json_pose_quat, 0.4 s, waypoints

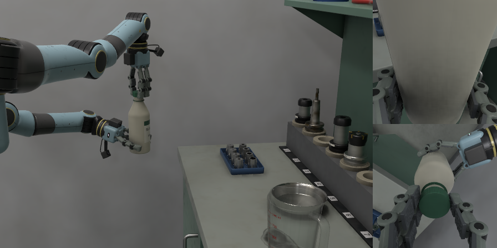R 642 -32 244, -1 1 -100, 9 100 1, 36. L 646 -48 68, 31 -92 -26, -95 -32 0, 68. Camera -439 -1082 599, 75 59 -29, 62 -79 0
{"right": {"position": [0.642, -0.032, 0.244], "rotation": [0.004, -0.046, -0.999, -0.006], "gripper": 0.036}, "left": {"position": [0.646, -0.048, 0.068], "rotation": [0.356, 0.642, -0.464, 0.496], "gripper": 0.068}}

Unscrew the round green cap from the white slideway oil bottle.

{"right": {"position": [0.642, -0.033, 0.246], "rotation": [0.003, -0.026, -1.000, -0.006], "gripper": 0.000}, "left": {"gripper": 0.058}}
